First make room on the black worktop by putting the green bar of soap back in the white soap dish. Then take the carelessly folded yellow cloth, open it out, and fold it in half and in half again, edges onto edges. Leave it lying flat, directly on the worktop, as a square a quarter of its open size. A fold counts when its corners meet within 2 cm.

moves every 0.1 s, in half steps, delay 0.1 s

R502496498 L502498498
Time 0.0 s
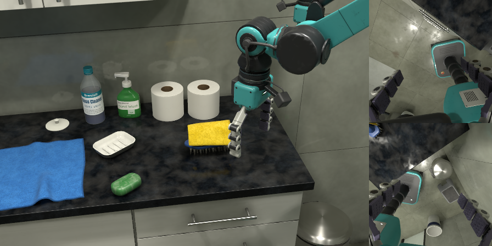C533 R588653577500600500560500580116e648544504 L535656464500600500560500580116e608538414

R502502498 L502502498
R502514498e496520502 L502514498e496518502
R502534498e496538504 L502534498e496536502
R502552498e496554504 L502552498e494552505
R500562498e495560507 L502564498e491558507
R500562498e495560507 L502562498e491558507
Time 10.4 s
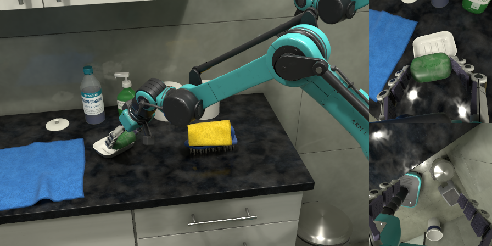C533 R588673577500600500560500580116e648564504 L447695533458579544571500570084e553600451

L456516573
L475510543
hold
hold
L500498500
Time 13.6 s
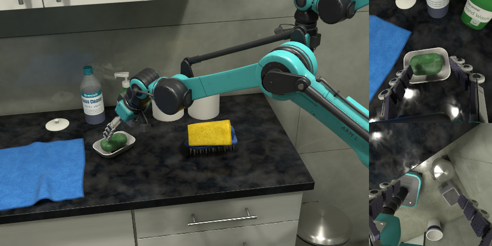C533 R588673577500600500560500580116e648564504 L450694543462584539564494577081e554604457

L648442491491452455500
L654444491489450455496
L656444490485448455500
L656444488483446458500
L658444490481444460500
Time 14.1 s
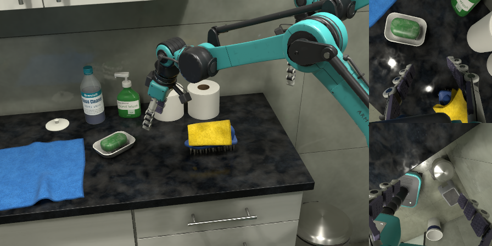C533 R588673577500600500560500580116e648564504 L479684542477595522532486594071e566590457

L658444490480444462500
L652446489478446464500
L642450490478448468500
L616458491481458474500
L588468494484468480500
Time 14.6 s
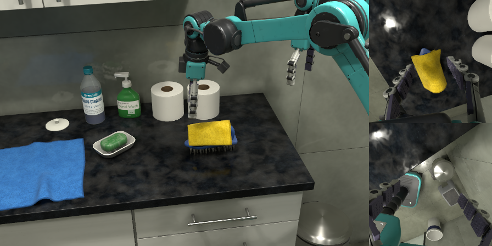C533 R588673577500600500560500580116e648564504 L507674541495600505495495600071e576584457

L552480494
L526488497495490493500
L510494497
hold
hold
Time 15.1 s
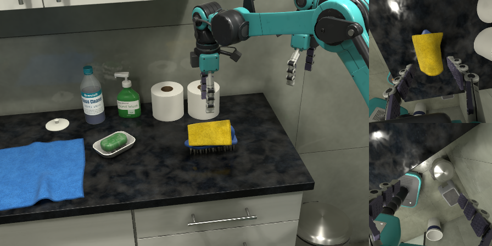C533 R588673577500600500560500580116e648564504 L514672541500600500486500599071e577583458

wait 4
L500498496
hold
hold
L502508496
L504522496
L505544493
L506562495
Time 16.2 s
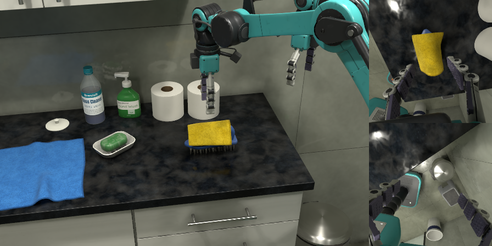C533 R588673577500600500560500580116e648564504 L514674540500600500486500599071e577584458

L506570495500502500500
L504566496
L504552496
L502536496
L502520496
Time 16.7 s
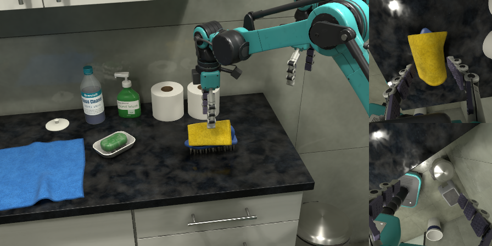C533 R588673577500600500560500580116e648564504 L515687540500600500487500599071e575587461

hold
hold
hold
L500496498500500500460
L500496498500500500460
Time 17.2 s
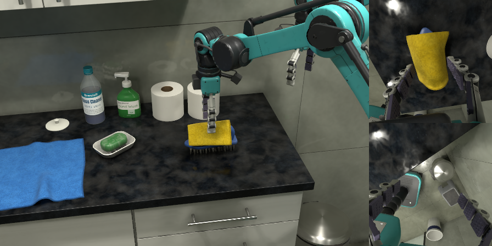C533 R588673577500600500560500580116e648564504 L515689540500600500487500599071e575587461

L500496498500500500460
L502496498500500500460
L502496498500500500460
L502496498500500500490
L500498498500500500490
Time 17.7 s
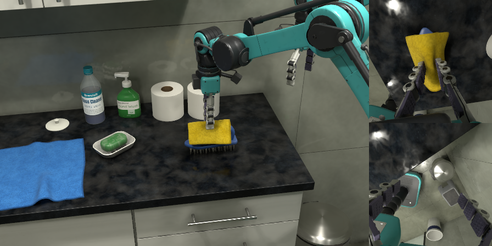C533 R588673577500600500560500580116e648564504 L515688540500600500487500599012e575587461

L500502500500500500494
L500502500500500500490
L500500498500500500490
L502500498500500500494
L500502498500500500493
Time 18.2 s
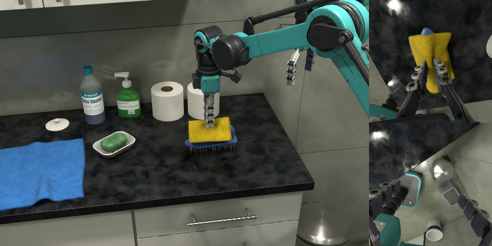C533 R588673577500600500560500580116e648564504 L515688540500600499487501599014e575588461

L500500498500500500493
L500500498502500502494
L500502500502500502494
L500502500502500500494
L500502500500500500500
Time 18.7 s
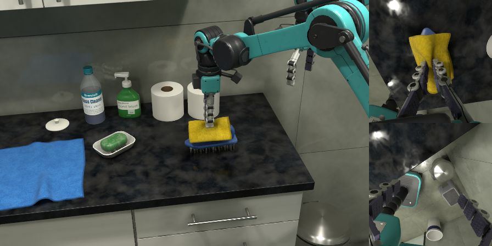C533 R588673577500600500560500580116e648564504 L515688540500600500487500599011e575587461

hold
hold
hold
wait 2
L500488500
L498472498
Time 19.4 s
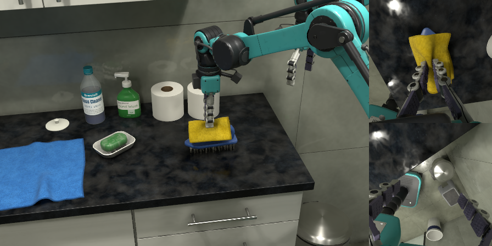C533 R588673577500600500560500580116e648564504 L515688540500600499487501599011e575587461

L489448489
L477428474
L452426453
L430440432
L408468414500498500500
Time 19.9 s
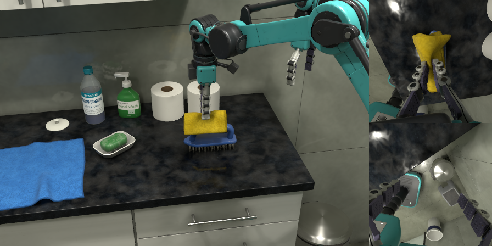C533 R589673577500600500560500580116e648564504 L509677535500600500487500599010e575584456

L394496403
L394528401
L401552407
L414578419
L430594435
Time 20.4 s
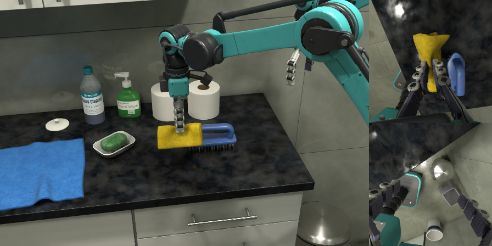C533 R588673577500600500560500580116e648564504 L490682517500600500487500599010e566586451

L444598454
L452590469
L456572481500498500500
L454558487
L454546489
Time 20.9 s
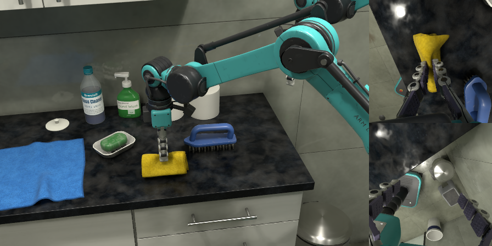C533 R588673577500600500560500580116e648564504 L479699511500600500486500599010e557595452

L457540491
L465530494
L473522495
hold
L494504497500500502540
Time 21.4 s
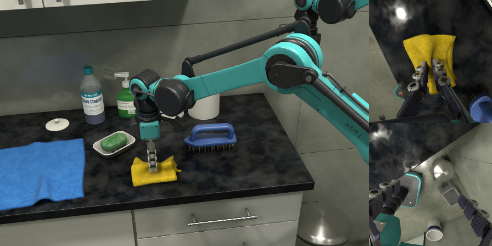C533 R588673577500600500560500580116e648564504 L472706509501600500486500599010e552602453

hold
hold
hold
hold
hold
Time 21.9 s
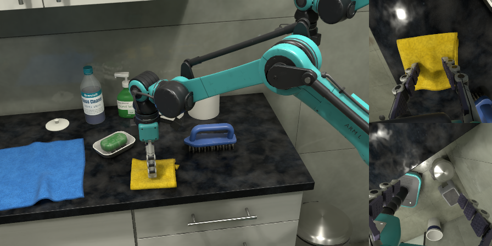C533 R588673577500600500560500580116e648564504 L472706509500600500486500599051e552602453

hold
L502488500
L504478504500500500489
L516466514
L529460527500500500477
L545462543
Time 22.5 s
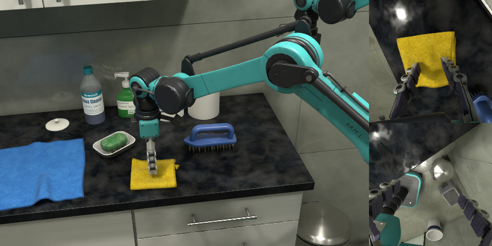C533 R588673577500600500560500580116e648564504 L474703511500600500486500599029e554601453

L554468552500500500497
L552476552
L543484541
L527490525
hold
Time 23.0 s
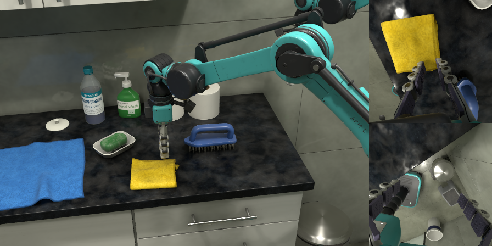C533 R588673577500600500560500580116e648564504 L482699520500600500486500599026e558598456

L506496503
hold
hold
hold
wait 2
L501508490492502499500
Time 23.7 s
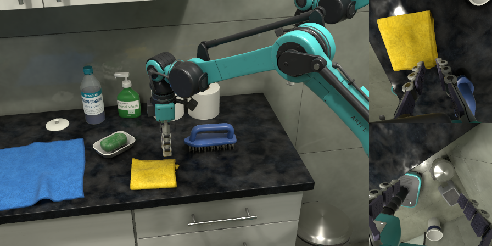C533 R588673577500600500560500580116e648564504 L483699521500600500486500599026e558598457

L504522483486504500500
L504542479480506498500
L504554479480506498500
L504552483
L503542488
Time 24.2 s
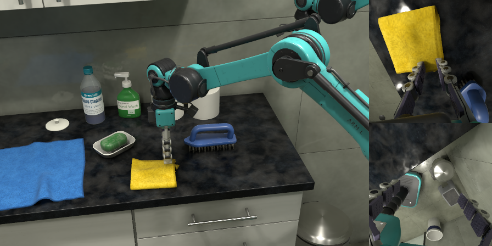C533 R588673577500600500560500580116e648564504 L483706518501599489489511599026e556604460

hold
L502510496
hold
hold
L499506494498500500490
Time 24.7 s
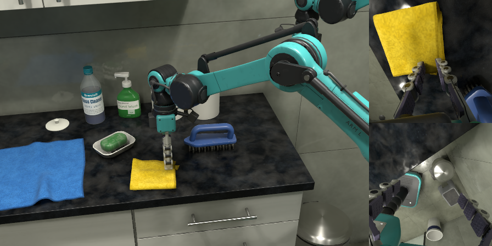C533 R588673577500600500560500580116e648564504 L484709518501599488490512599026e556605460

L501506490498500500490
L500506484500500500490
L500506482
L500506484500500500492
L500508486500500500492
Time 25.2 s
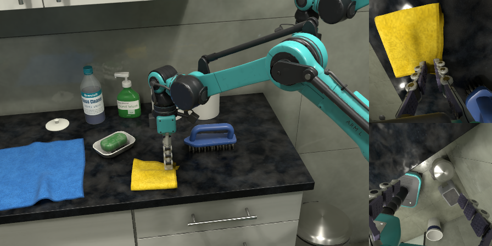C533 R588673577500600500560500580116e648564504 L484709516501599488490512599016e556604460

L501506488498500500492
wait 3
L500506496
hold
hold
R487498489500498500495 L497494494502508498500
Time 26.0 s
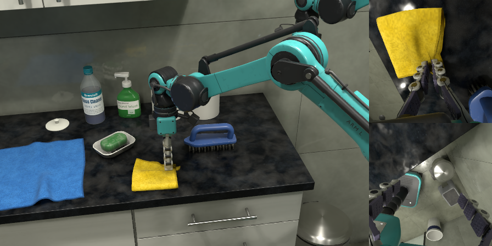C533 R588673577500600500560500580116e648564504 L484709515501599488490512599008e556604460

R469500477500494502484 L493480491502516498500
R441504456500488502500 L486462483504536498500
R415506439500482504471 L481446476504552498500
R395508423500478504500 L477440470506570495495
R382510415501476506488 L474444469506582495500
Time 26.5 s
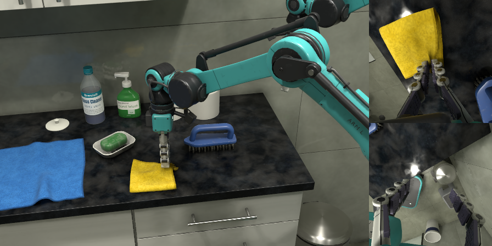C533 R577674569499600500554501584087e645564503 L481703512500599489514510598007e557599456

R373512410501474506500 L470452467506588495500
R369512408501474506485 L468462465506592495500
R369512408501474506500 L468474465506594495500
R369512408501474506485 L468486463506594495500
R371512408501474506500 L468498465506594495500
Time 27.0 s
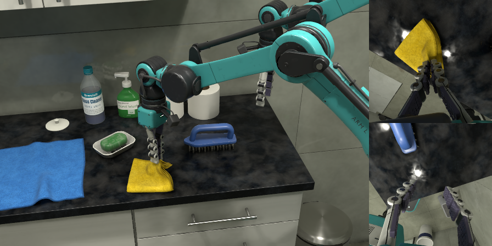C533 R552677552496600500539501592050e635568501 L475696506498600494568506573004e556595451

R371512408501474506485 L468506465506594495500
R371512408501472506500 L468512467506590495500
R371512410501472508490 L470512469506586495500
R371512410501472508500 L477510474506570497500
R371514412501474508500 L484506482504552498500
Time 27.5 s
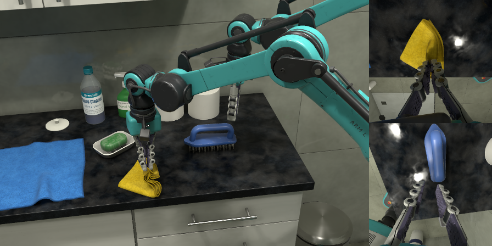C533 R527680534493600500521501598027e621574498 L469699500499600499597501524003e553596448

R370522422501474506500 L493502489502532500500
R370532436501474506500
R366548455501474506500
R366560473501474508500
R371566484501474508500
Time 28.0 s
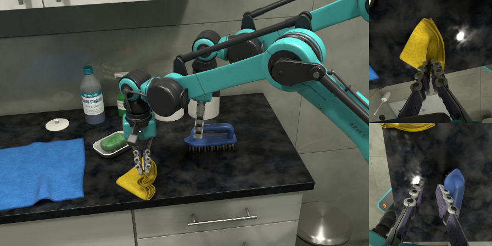C533 R501687521490599499504501600027e604588496 L468699498499600500599501510003e552597447

R380566491503476508500
R403554495503480506500
R429540496503486506500
R460522501500492504500
R482510502 L504496500
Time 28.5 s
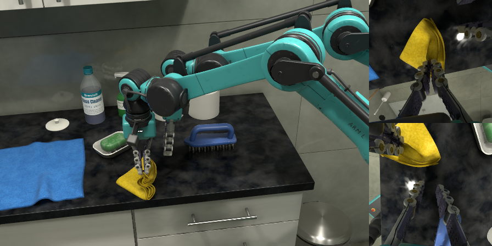C533 R482698519487599499491500600027e592606497 L468699498500600500599501510003e552597447

hold
hold
hold
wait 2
R504494502
R506492501 L504496504
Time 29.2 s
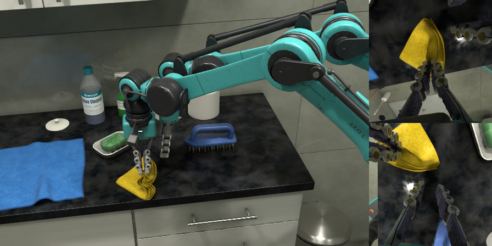C533 R481699520486599499491500600027e591608497 L468699498500600500599501510003e552597447

hold
hold
hold
hold
R513482507500500502500 L504480504500498500500
R526466515500500504506 L509460507500494500500
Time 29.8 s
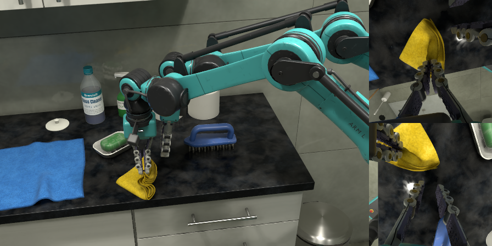C533 R482698520486599499491500600027e592607497 L468699499500600500599500510003e552597447

R548436531499500506500 L514428515500488498500
R567412543499500510509 L521398522500482500500
R585400553499500510500 L527374525502476500500
R593404556499500508500 L535358526502472500500
R599420555499500506500 L545348525502468500500
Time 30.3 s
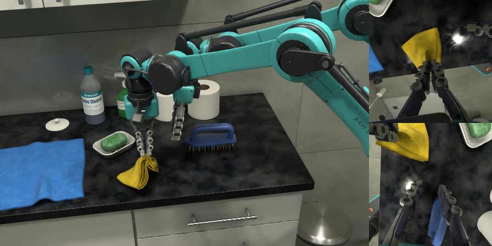C533 R494683528481598498491500600036e604590499 L471681502500600500597500522003e558590446

R601438553 L551344522500466500500
R600454551 L557342522500464500500
R600462549 L563340519500462500500
R594468544 L570342516500462500500
R587474540 L576344513500462500500
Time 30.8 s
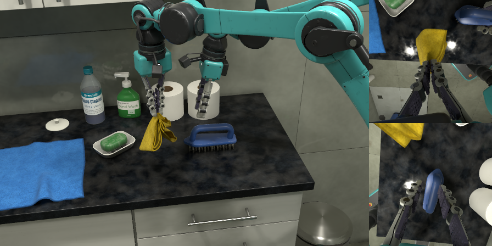C533 R512674538479598498491500600036e618577501 L481651507500600500590500544003e568579443

R579478535 L582350511500462500500
R570482530 L580360509500464500500
R557486524 L567386506500470500500
R542488517 L553414504500478500500
R525492509 L532448502502486498500
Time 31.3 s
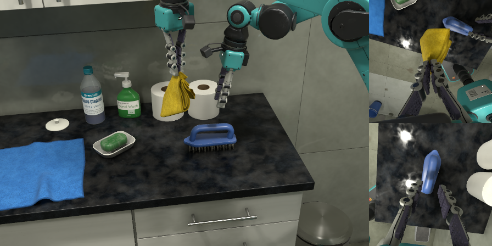C533 R525671544479598498491500600036e627571501 L495626509500600500578500563003e577573440

hold
hold
L504494498500498500500
hold
hold
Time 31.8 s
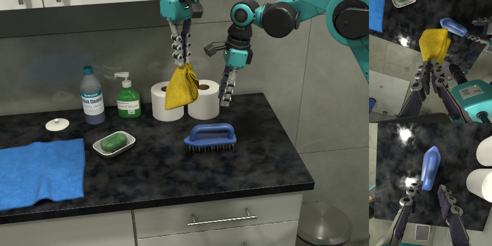C533 R526671545479598498491500600036e627571501 L497623509501600500576499565003e578572440

hold
hold
hold
L502498498
R502496498
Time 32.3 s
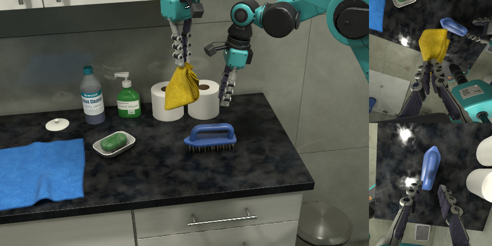C533 R526671545479598498491500600036e627571501 L497623509500600500576500565003e578572440

hold
hold
hold
hold
hold
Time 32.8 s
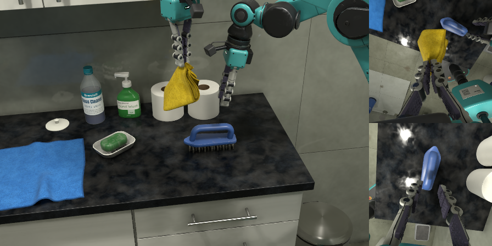C533 R526671545479598498491500600036e627571501 L497623509500600500576500565003e578572440

hold
hold
hold
hold
hold
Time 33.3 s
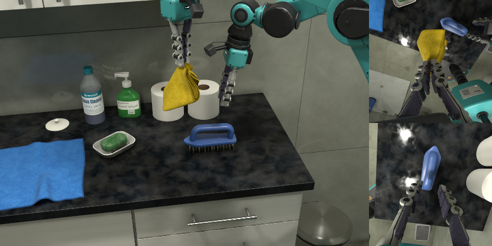C533 R526671545479598498491500600036e627571501 L497623509500600500576500565003e578572440

hold
hold
hold
hold
L493510495
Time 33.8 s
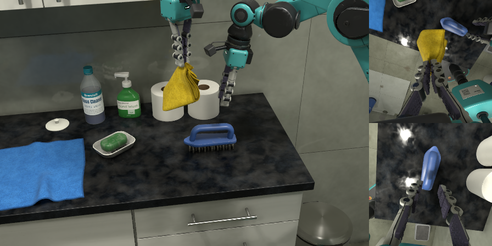C533 R526671545479598498491500600036e627571501 L497623509500600500576500565003e578572440

L481526492500498500500
L460554484500494500500
R500498498 L441578477500492500500
L424600470500490500500
L416612467500490502500
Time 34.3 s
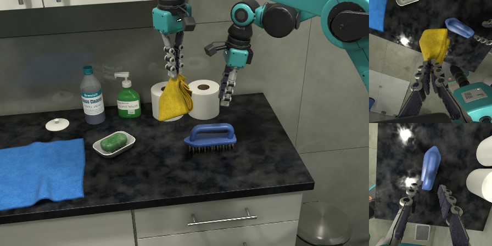C533 R526671545479598498491500600036e627571501 L489634506501600500574499568003e574574440

L414620468500488502500
L414622470500488502500
L419626477500486502500
L426630488500486500500
L440632505500484500500
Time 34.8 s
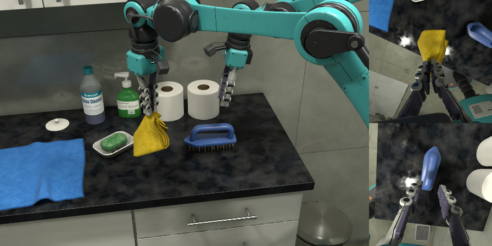C533 R526671544479598498491500600036e627571501 L472659501500600501568499574003e562584442

L458632523498482500500
L485628542498478502500
L509620559500476502500
L528610565500472502500
L538600564500470500500
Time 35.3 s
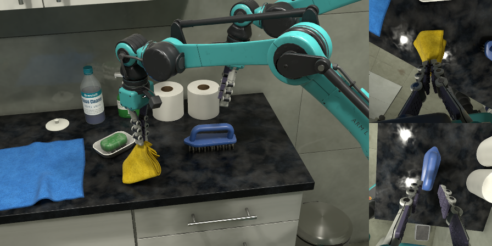C533 R526671544479598498491500600036e627571501 L468684509500600500557500582003e555596450

L539590556500468500500
L536578548500470500500
L528560535500474500500
L523542526500480500500
L514524513
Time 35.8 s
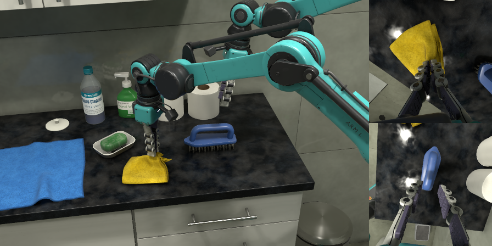C533 R526671544479598498491500600036e627571500 L474699518500600500540500591003e554602456

L509510505
L504502502
hold
hold
L502506502500490500500
L504514502502480500500
